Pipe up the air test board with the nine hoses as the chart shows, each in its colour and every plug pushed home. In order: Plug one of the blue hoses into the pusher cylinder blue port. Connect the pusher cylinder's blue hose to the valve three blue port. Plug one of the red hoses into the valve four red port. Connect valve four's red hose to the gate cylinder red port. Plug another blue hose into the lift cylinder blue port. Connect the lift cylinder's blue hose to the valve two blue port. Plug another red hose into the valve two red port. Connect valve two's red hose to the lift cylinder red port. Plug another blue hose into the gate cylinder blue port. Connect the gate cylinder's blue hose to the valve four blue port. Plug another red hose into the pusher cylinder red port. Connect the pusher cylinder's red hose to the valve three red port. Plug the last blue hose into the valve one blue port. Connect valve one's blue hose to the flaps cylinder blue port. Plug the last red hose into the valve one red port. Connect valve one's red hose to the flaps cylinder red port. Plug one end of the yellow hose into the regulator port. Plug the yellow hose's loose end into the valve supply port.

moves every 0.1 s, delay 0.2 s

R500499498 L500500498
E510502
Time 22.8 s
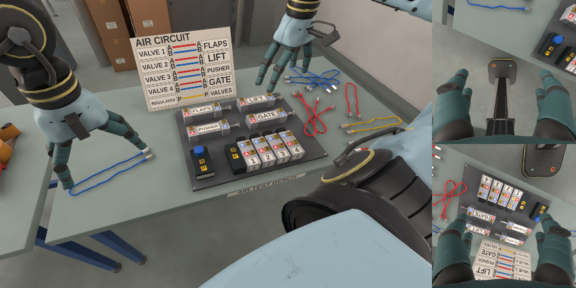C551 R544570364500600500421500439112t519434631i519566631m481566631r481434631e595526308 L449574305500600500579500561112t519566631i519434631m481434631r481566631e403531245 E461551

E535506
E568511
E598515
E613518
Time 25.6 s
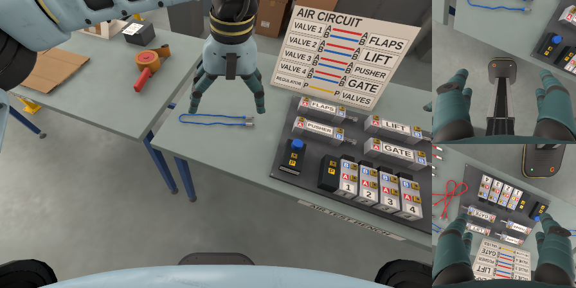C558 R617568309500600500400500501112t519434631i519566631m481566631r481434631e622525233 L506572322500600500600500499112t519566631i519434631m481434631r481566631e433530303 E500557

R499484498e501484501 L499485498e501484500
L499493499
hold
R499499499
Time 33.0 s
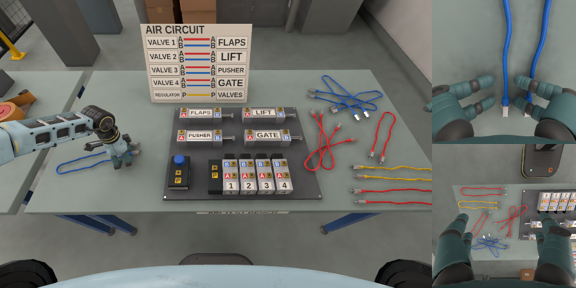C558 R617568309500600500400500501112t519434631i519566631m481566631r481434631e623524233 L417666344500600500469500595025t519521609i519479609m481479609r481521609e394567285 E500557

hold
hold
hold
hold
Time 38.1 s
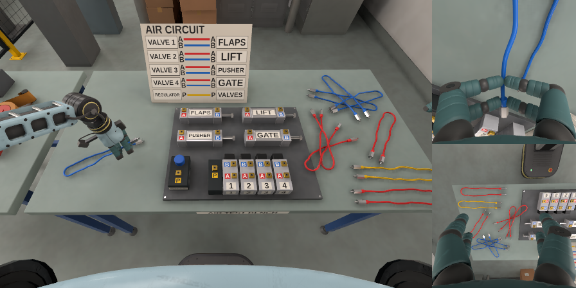C558 R617568309500600500400500501112t519434631i519566631m481566631r481434631e623524233 L424649345519598506446506584000t519507608i519492608m481489608r481510608e386561278 E500557

L558477507481456461500
L558481507477458461500e505511503
L556483508473460461500
L554485508470461461500
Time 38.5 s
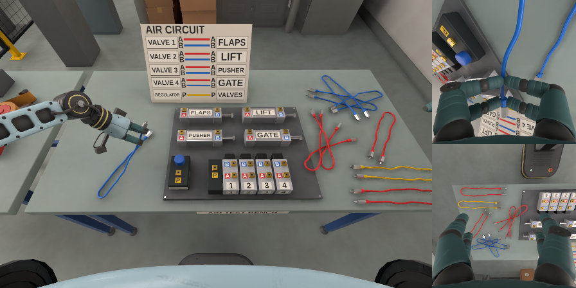C558 R617568309500600500400500501112t519434631i519566631m481566631r481434631e623524234 L444637346554583514421545542000t519507608i519492608m481489608r481510608e384563274 E500557

L552486510467463462500
L551487510465465462500
L549487512463468462500
L548487513462469462500
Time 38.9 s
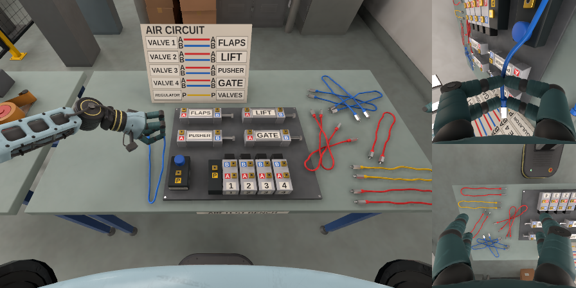C558 R617568309500600500400500501112t519434631i519566631m481566631r481434631e623524234 L463632349578559521443581486000t519507608i519493607m481489608r481510608e387568276 E500557

L546488514460472461500
L546488514459474461500
L547490516458476461500
L549492517457478461500
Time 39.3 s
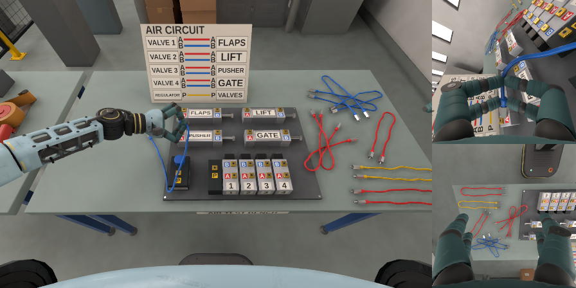C558 R617568309500600500400500501112t519434631i519566631m481566631r481434631e623524233 L480627354589533531494576436000t519507608i519493607m481489608r481510607e393577279 E500557

L551498517459481464500
L551505516463484468500
L539517511475489478500
L524526505
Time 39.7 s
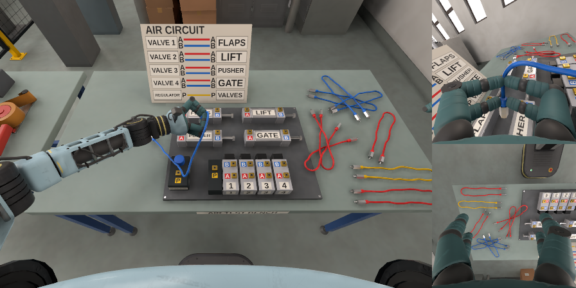C558 R617568309500600500400500501112t519434631i519566631m481566631r481434631e623524233 L497624360590512543538528412000t519507608i519493607m481489608r481510607e403587281 E500557

L510522501
L502512499499499499500
hold
hold
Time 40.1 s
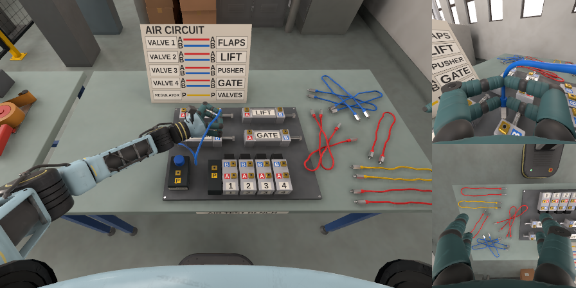C558 R617569309500600500400500501112t519434631i519566631m481566631r481434631e622524233 L507630363587505549549501413000t519507608i519493607m481489608r481510607e415596282 E500557

L500499499
hold
hold
hold
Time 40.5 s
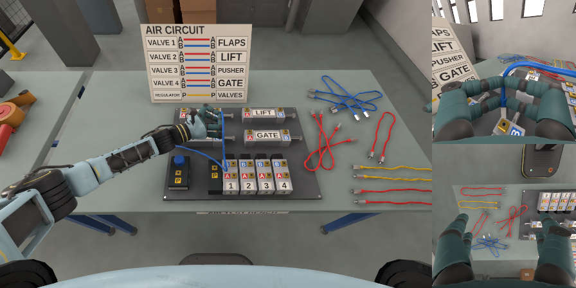C558 R617568309500600500400500501112t519434631i519566631m481566631r481434631e622524233 L508631363587505549549500413000t519507608i519493607m481489608r481510607e416596282 E500557

hold
hold
L498499499
hold
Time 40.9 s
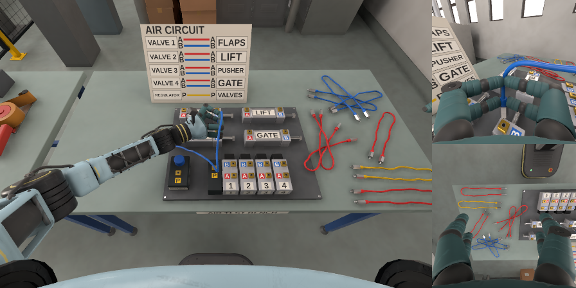C558 R617568309500600500400500501112t519434631i519566631m481566631r481434631e622524233 L508631363587505549549500413000t519507608i519493607m481489608r481510607e416596282 E500557

hold
hold
hold
hold
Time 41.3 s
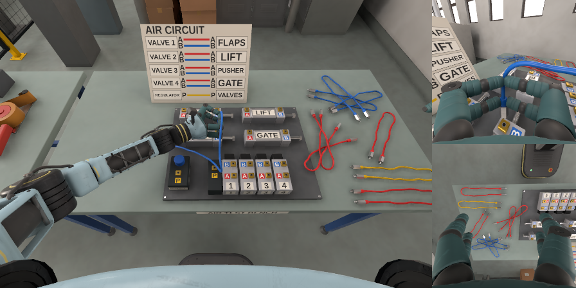C558 R617568309500600500400500501112t519434631i519566631m481566631r481434631e622524233 L507631363587505549549500413000t519507608i519493607m481489608r481510607e416596282 E500557

hold
hold
hold
hold
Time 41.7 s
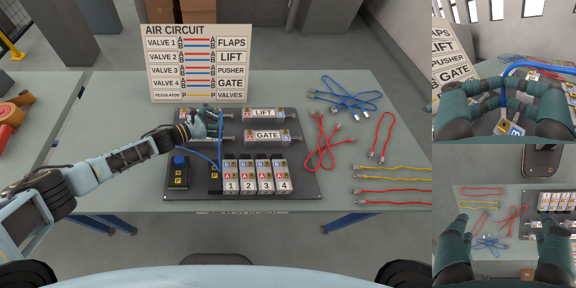C558 R617568309500600500400500501112t519434631i519566631m481566631r481434631e622524233 L507631363587505549549500413000t519507608i519493607m481489608r481510607e416596282 E500557

L499502498
L499504498501500500500
L499507497502500501500
L499507497
L498507497
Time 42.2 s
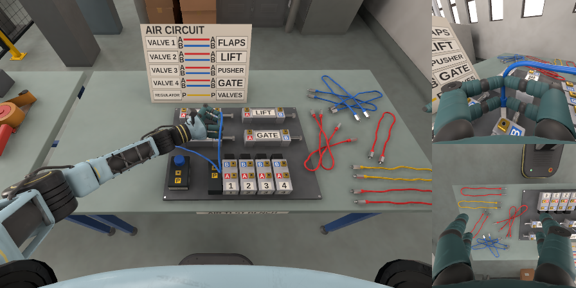C558 R617568309500600500400500501112t519434631i519566631m481566631r481434631e622524233 L507632363587505549549501413000t519507608i519493607m481489608r481510607e416596282 E500557

L499505498
L499505499
L499505499
hold
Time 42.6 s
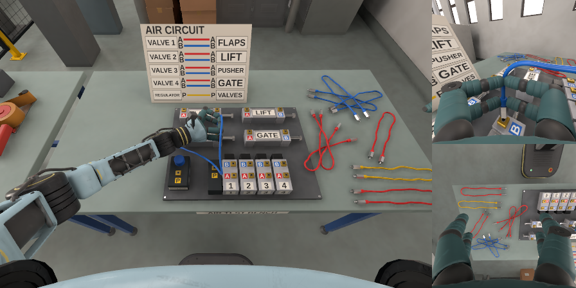C558 R617568309500600500400500501112t519434631i519566631m481566631r481434631e622524233 L507635363587505549549502413000t519507608i519493607m481489608r481510607e417597281 E500557

hold
hold
hold
hold
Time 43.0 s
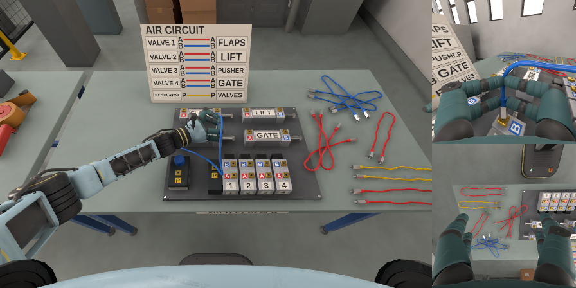C558 R617568309500600500400500501112t519434631i519566631m481566631r481434631e622524234 L507636363587505549549502413000t519507608i519493607m481489608r481510607e418598281 E500557

L498502498501500500500
L497504498
L496505497
L496506498
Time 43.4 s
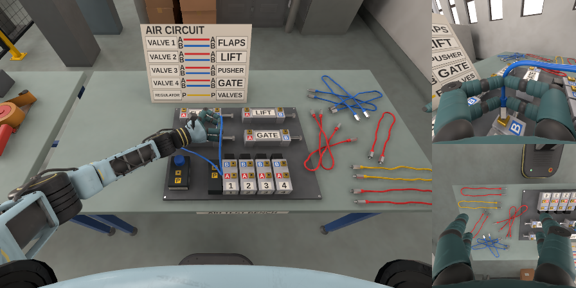C558 R617568309500600500400500501112t519434631i519566631m481566631r481434631e622524234 L507636363587505549549503413000t519507608i519493607m481489608r481510607e418598281 E500557

L497508498
L498509499
L498509499
L498510499
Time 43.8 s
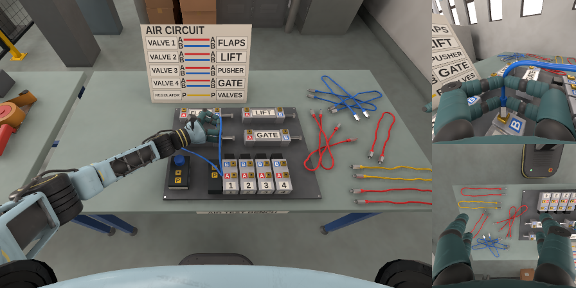C558 R617568310500600500400500501112t519434631i519566631m481566631r481434631e622524234 L507637363587505549549503413000t519507608i519493607m481489608r481510607e418598281 E500557

hold
hold
hold
L498506499
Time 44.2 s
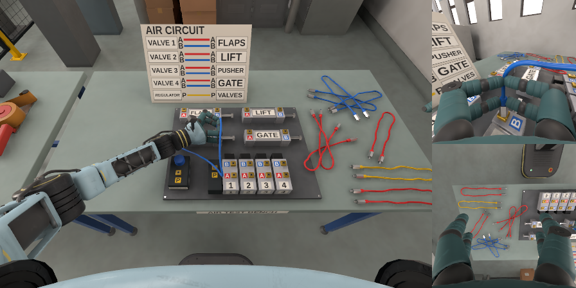C558 R617569310500600500400500501112t519434631i519566631m481566631r481434631e623524234 L507638363587505549549503413000t519507608i519493607m481489608r481510607e419599282 E500557

L498504499t500493495i500509493m500511492r500490493
L499501499t500501498i500500497m500503496r500498497
L499499499t500511501i500490501m500494500r500508501
Lt500514501i500486502m500490501r500511502
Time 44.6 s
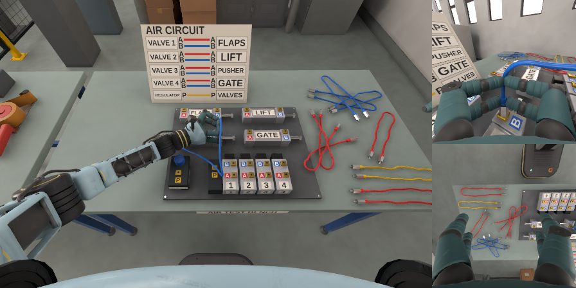C558 R617569310500600500400500501112t519434631i519566631m481566631r481434631e622524235 L507638363587505549549503413000t519507608i519493607m481489608r481510607e419598282 E500557

L493493495t500514502i500487503m500490502r500511502
L481484487t500507500m500494501r500507501
L464477478t500501500i500497500r500502500
L448473469i500499500
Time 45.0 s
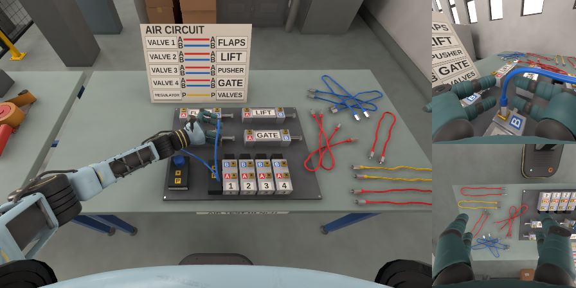C558 R617569309499600500400499501112t519434631i519566631m481566631r481434631e622524233 L505637361587505549549503413025t519521609i519481609m481480609r481520609e418598280 E500557

L439470465504504504500
L438468463511511511500m500501500
L446463469520520520500
L458459479527527529500
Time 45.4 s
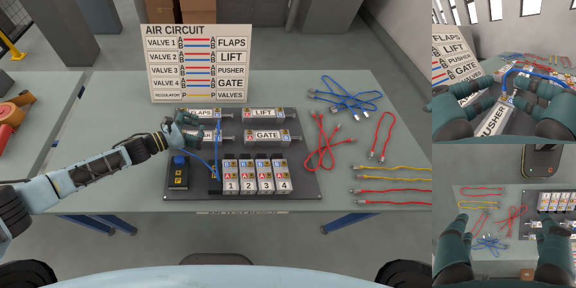C558 R617568309499600500400499501112t519434631i519566631m481566631r481434631e623524234 L488628352587507548548507412026t519521609i519479609m481478609r481521609e400593272 E500557

L462463488530531536500
L458475495528531543500
L450491499524530548500
L444506502519527552500
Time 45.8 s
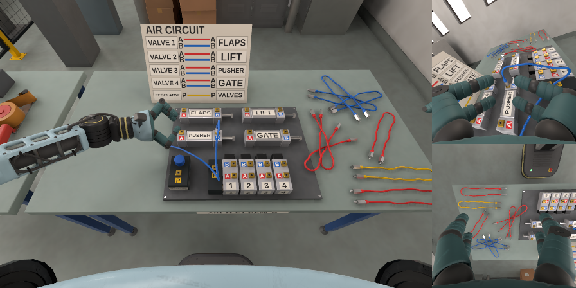C558 R617568309500600500400500501112t519434631i519566631m481566631r481434631e623524234 L474615344593527526512545412026t519521609i519479609m481479609r481521609e385572271 E500557

L446522503513526555500
L453538503507525556500
L465546504503521549500
L479544503500515537500
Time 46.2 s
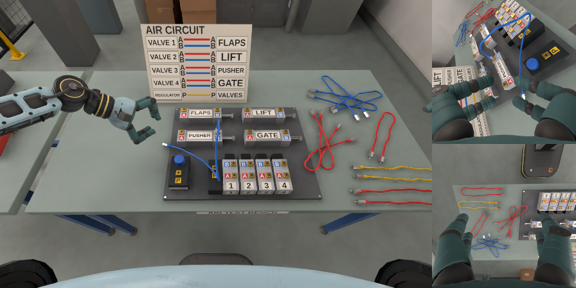C558 R617568309500600500400500501112t519434631i519566631m481566631r481434631e623524234 L456620344568572509453553429026t519521609i519479609m481479609r481521609e383557274 E500557

L490532502500509523500
L496518500500505512500
hold
hold
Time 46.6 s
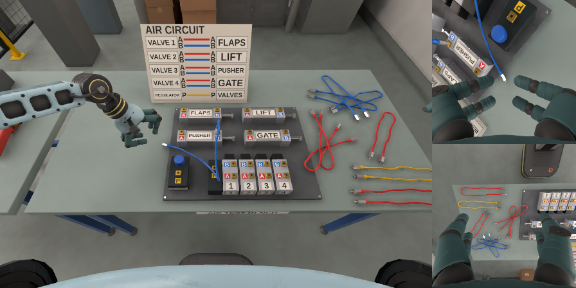C558 R617569309500600500400500501112t519434631i519566631m481566631r481434631e622524233 L448634345536593501425530441026t519521609i519479609m481479609r481521609e389555283 E500557

hold
hold
hold
hold
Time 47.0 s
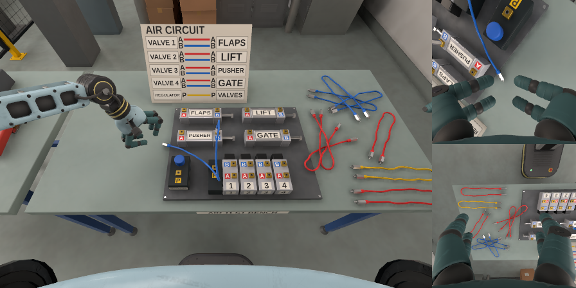C558 R617568309500600500400500501112t519434631i519566631m481566631r481434631e623524234 L448635345533594501424528442026t519521609i519479609m481479609r481521609e391555285 E500557

hold
hold
L500500499
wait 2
L504509501500497498500
L509519502500494495500
L517533505501490491500
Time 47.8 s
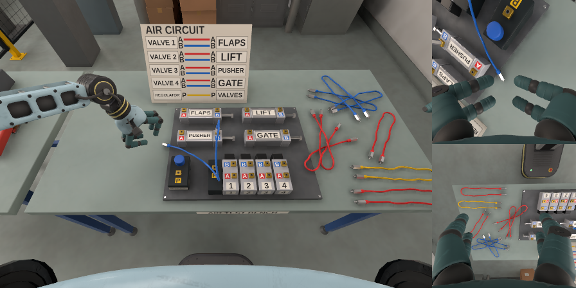C558 R617568309500600500400500501112t519434631i519566631m481566631r481434631e623524233 L448635345533594501424528442026t519521609i519479609m481479609r481521609e391555285 E500557

L521542507502487489500
L520541506503489491500
L516533504
L509519502502497498500
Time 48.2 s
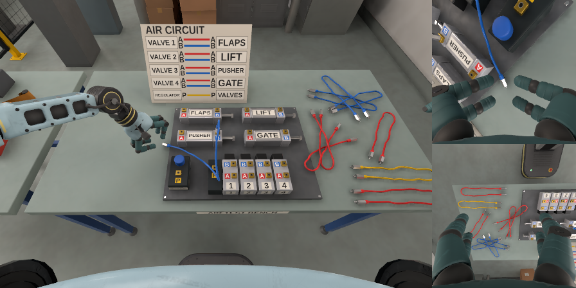C558 R617568309500600500400500501112t519434631i519566631m481566631r481434631e623524234 L453645347541591505432534435026t519521609i519479609m481479609r481521609e393561287 E500557

hold
hold
L500500499
hold
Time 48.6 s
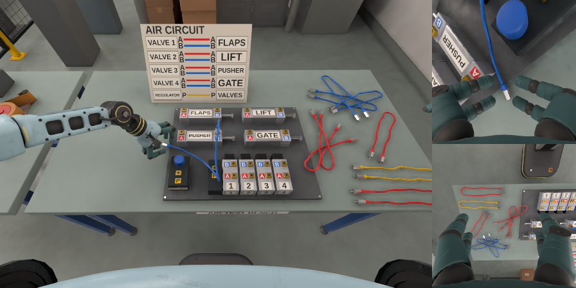C558 R617568309500600500400500501112t519434631i519566631m481566631r481434631e623524233 L458653348544589509438538432026t519521609i519479609m481479609r481521609e397566288 E500557

hold
L503506500504497504500
L507512500507496507500
L509515500506496506500
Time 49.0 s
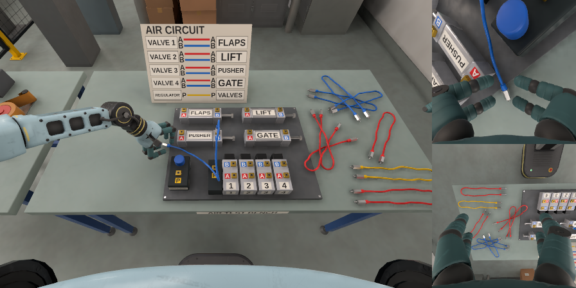C558 R617568309500600500400500501112t519434631i519566631m481566631r481434631e623524233 L458654348544589509438538431026t519521609i519479609m481479609r481521609e397566288 E500557

L509516501
L507514502
L505512501
L502510502
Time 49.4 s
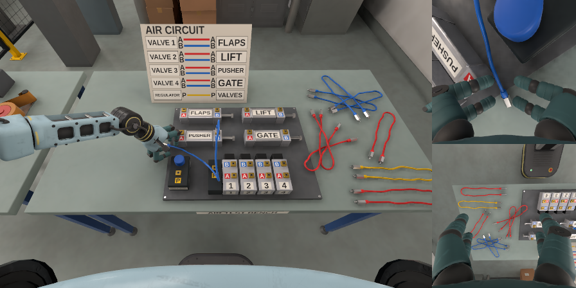C558 R617568309500600500400500501112t519434631i519566631m481566631r481434631e622524233 L461659349538591516438538431026t519521609i519479609m481479609r481521609e399566290 E500557

L501509502
L501508502i500497504
Li500496505
Li500496507
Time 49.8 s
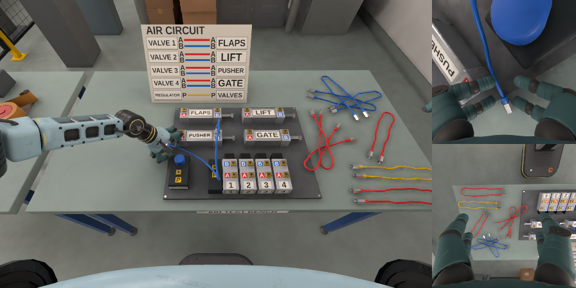C557 R617568310500600500400500501112t519434631i519566631m481566631r481434631e623524235 L462661350539590517438540432024t519521609i519481605m481479609r481521609e401568292 E500557

Li500495507
Li500495508
Li500494509
Li500494509
Li500494509
Lt500495500i500502504m500505500r500495500
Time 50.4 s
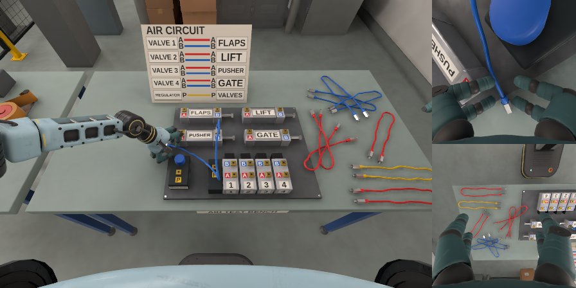C557 R617568310500600500400500501112t519434631i519566631m481566631r481434631e623524235 L462661350540590518439541432024t519521609i519481606m481479609r481521609e401568292 E500557

Li500503502
Lt500495500i500503502m500505500r500495500
Lt500495500i500502503m500505500r500495500
Lt500495500i500502504m500505500r500495500
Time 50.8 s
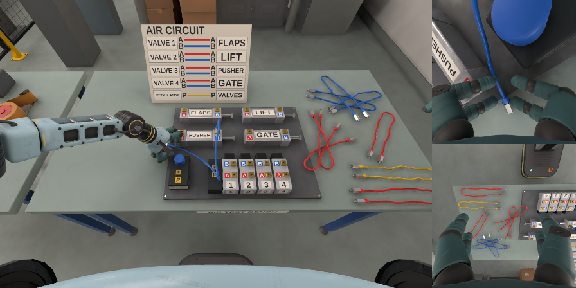C557 R617568310500600500400500501112t519434631i519566631m481566631r481434631e623524235 L462661351540590518439541432018t519517609i519483606m481483609r481517609e401568292 E500557

Lt500495500i500496504m500505500r500495500
Lt500495500i500496504m500505500r500495500
Lt500495500m500505500r500495500
Lt500495500m500499500r500501500
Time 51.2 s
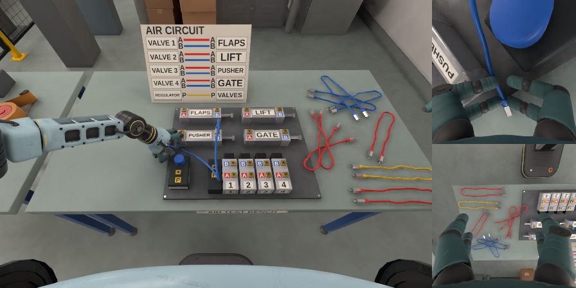C557 R617568310500600500400500501112t519434631i519566631m481566631r481434631e622524235 L462661350539590518438540432009t519511609i519485605m481489609r481512609e401568292 E500557

Lt500495500m500499499r500501500
Lt500495500
Lt500495500
Lt500499499i500500503m500504498r500496498
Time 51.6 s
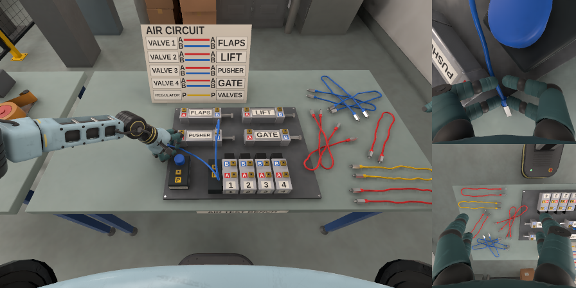C557 R617568310500600500400500501112t519434631i519566631m481566631r481434631e622524235 L462661350539590518438540432004t519504609i519485605m481488609r481511609e401568292 E500557

Lt500499498i500502502m500506497r500494497
hold
hold
Lm500505498r500495498
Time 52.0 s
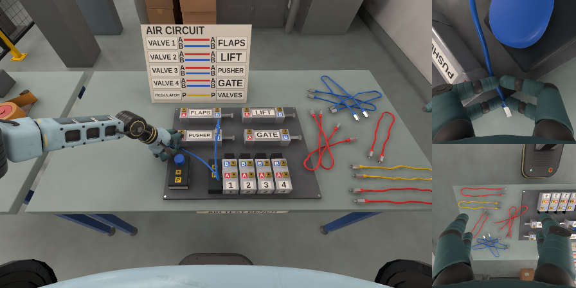C557 R617568310500600500400500501112t519434631i519566631m481566631r481434631e622524235 L462661350539590518438540432000t519501608i519486604m481490608r481509608e401568292 E500557

Lt500499499i500501502r500495497
Lm500506497r500494497
Lt500498499i500502502r500493496
Lt500498499m500507496
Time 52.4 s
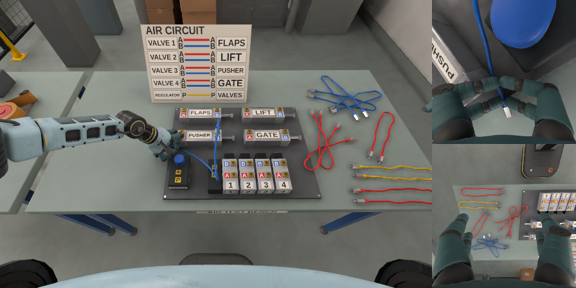C557 R617568310500600500400500501112t519434631i519566631m481566631r481434631e622524235 L462661350539590518438540432000t519501607i519487604m481491608r481509609e401568292 E500557

Lt500498499i500503501m500508495r500492495
Lt500497498r500491494
Li500504500m500509494
Lm500510493r500490493
Lt500496497i500505499m500511493
Lr500489492
Li500505499m500512492r500488492
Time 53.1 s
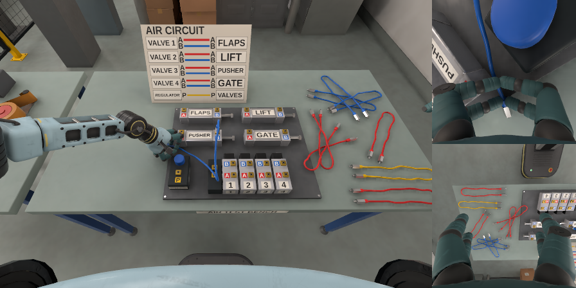C557 R617568310499600500400499501112t519434631i519566631m481566631r481434631e622524235 L462661350539591518438540432000t519500607i519489604m481491608r481509609e401568292 E500557

Lt500496496i500506498m500512491r500487491
Lt500495496m500513490
Li500507498r500486490
L498502502m500514490r500486490
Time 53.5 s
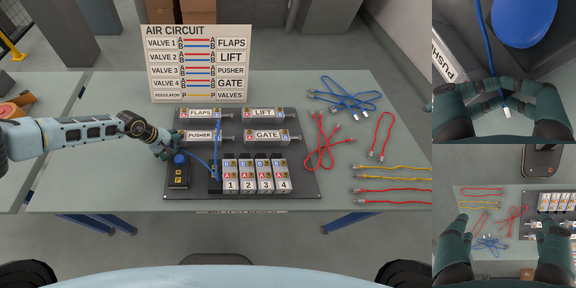C557 R617568310499600500400499501112t519434631i519566631m481566631r481434631e622524235 L462661350538591518438539432000t519500607i519489603m481491608r481509609e401568293 E500557

L497499503498499501500t500495496r500486489
L493501506496497504500t500494495i500508497m500514489e508495508
L488503511493494507500m500514489r500485488e521479520
L480505517492491511500e532471527
L475506523491489513500e538472527
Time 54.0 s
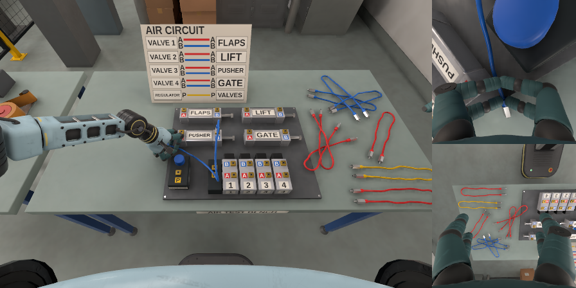C558 R617568310500600500400500501112t519434631i519566631m481566631r481434631e622524235 L462661350537591517438538432000t519500607i519490604m481491609r481509609e402567293 E500557

L471508528490488514500i500506499e539484523
L471512532488488513500e540496518
L479509523488489513500i500507497e538502515
L482500515491490513500i500508496m500515488e534504511
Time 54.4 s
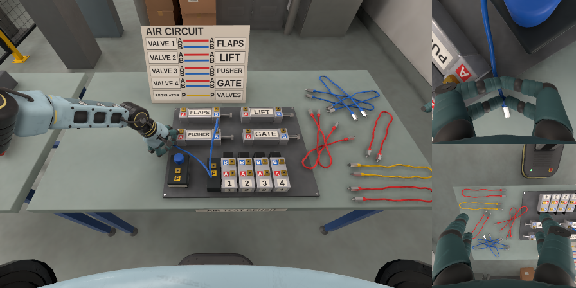C557 R616568310499600501400499501112t519434631i519566631m481566631r481434631e621524238 L455661356523596514440525424000t519500607i519490604m481491609r481509609e411558303 E500557

L483498510492491514500e534512507
L484499510493492513500
L488503509495494509500t500493494
L493507506
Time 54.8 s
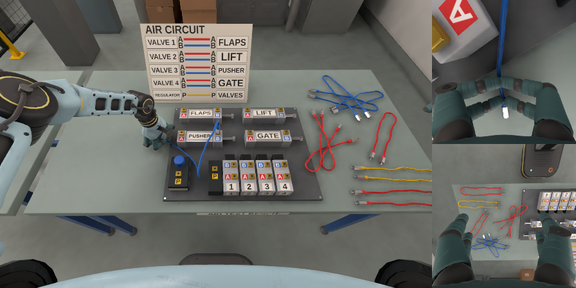C558 R617568309500600500400500501112t519434631i519566631m481566631r481434631e622524233 L449664360508600503448507415000t519500607i519490604m481491609r481508609e423559303 E500557

L497508502
L498507499
L498506497e500511498
hold
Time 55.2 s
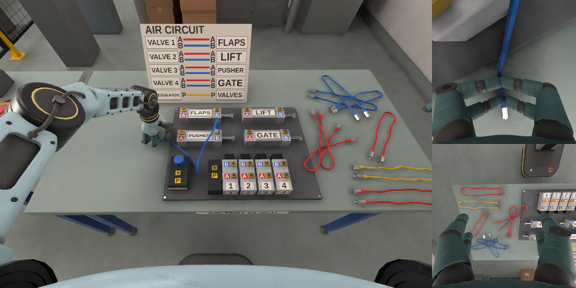C558 R617568309500600500400500501112t519434631i519566631m481566631r481434631e622524233 L446665363500600498452499412000t519500608i519490605m481491609r481508609e430564304 E500557

hold
hold
hold
L499500500500500500500
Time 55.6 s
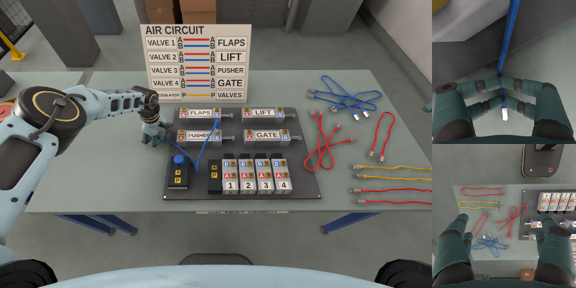C558 R617568309499600500400499501112t519434631i519566631m481566631r481434631e622524234 L446665364499600499452499412000t519500608i519490605m481491609r481508609e429566304 E500557

hold
hold
hold
hold
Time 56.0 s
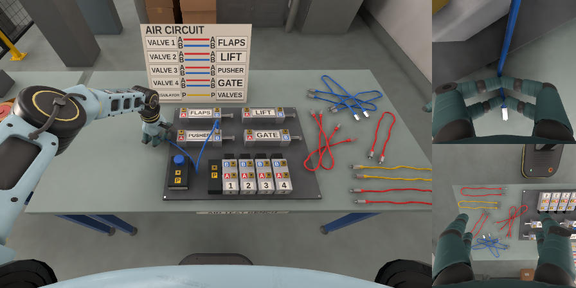C558 R617568309500600500400500501112t519434631i519566631m481566631r481434631e622524234 L446665364498600499452498412000t519500608i519490605m481491609r481508609e430565304 E500557

L499499499500500500500
hold
hold
hold
Lr500486489
